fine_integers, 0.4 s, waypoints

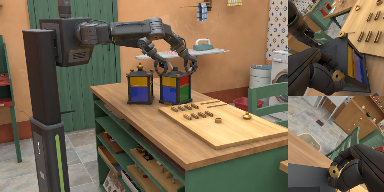R 701 -271 193, -2 1 -100, 93 -38 -2, 18, tips 12 24 104, 20 55 105, 5 54 105, -8 33 51, -18 33 46. L 558 -165 192, -1 2 -100, -66 76 2, 18, tips 14 -25 104, 20 -55 105, 5 -55 105, -8 -34 51, -18 -33 46. Base. Camera -747 -1565 572, 62 74 -26, 76 -65 -3
70091,-27079,19258,-25964,-17417,137,1794,1178,2412,10395,1958,5528,10482,471,5405,10477,-842,3315,5090,-1779,3283,4604,55842,-16513,19223,10975,-29410,-329,1777,1356,-2467,10397,1973,-5515,10498,457,-5494,10498,-831,-3371,5084,-1776,-3320,4559,0,0,0

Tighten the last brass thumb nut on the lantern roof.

70311,-27101,19312,-30770,-6152,21,2176,1121,2165,10344,1971,5757,10495,472,5668,10498,-842,3315,5190,-1779,3283,4704,56109,-16533,19400,-1047,-31394,43,2154,1369,-2275,10397,1920,-5631,10503,447,-5693,10503,-831,-3371,5184,-1776,-3320,4659,-9,-13,2
